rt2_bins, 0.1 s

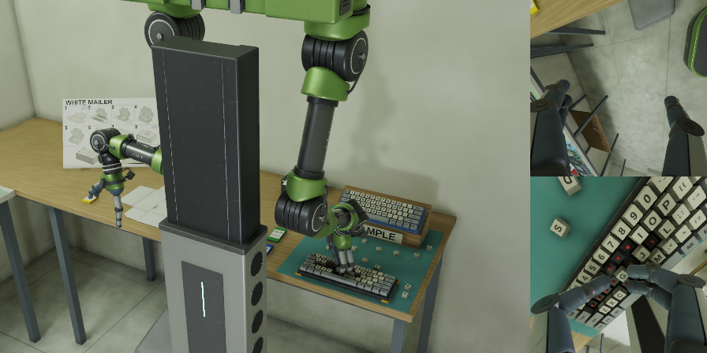R 287 -196 830, -5 -5 -100, -70 -71 7, 19, tips 0 -18 129, 12 18 131, -12 17 130. L 46 524 976, -4 36 -93, -27 -90 -33, 126, tips 0 75 145, 12 -74 147, -12 -74 147. Base. Camera -1126 -686 1933, 78 42 -47, 47 -88 0

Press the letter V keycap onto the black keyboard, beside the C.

0 128 128 130 128 128 128 215 128 128 128 128 128 128 128 128 128 128 128 128 128 128 128 0 128 128 128 128 128 128 128 128 128 128 128 128
